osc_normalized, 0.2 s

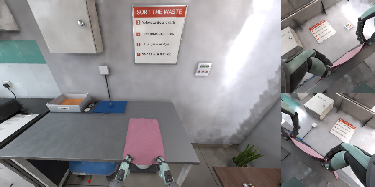R 371 -80 15, 73 31 -61, 63 3 78, 4, tips 13 31 105, 18 48 105, 4 47 105. L 372 62 14, 73 -30 -61, -63 3 -78, 5, tips 13 -31 105, 17 -49 105, 4 -49 105. Base. Head 1 27. Camera 106 2 599, 87 2 -49, 2 -100 0

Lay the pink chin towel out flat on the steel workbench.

[0.000, 0.000, 0.000, 0.000, 0.000, 0.000, 1.00, 0.001, 0.013, 0.001, 0.000, -0.007, 0.000, 0.000, -0.015, 0.000, 0.000, 0.000, 0.000, 0.000, 0.000, 0.000, 1.00, 0.001, -0.017, 0.000, 0.000, 0.013, 0.000, 0.000, 0.008, -0.001, 0.000, 0.000, 0.000, 0.000, 0.000]
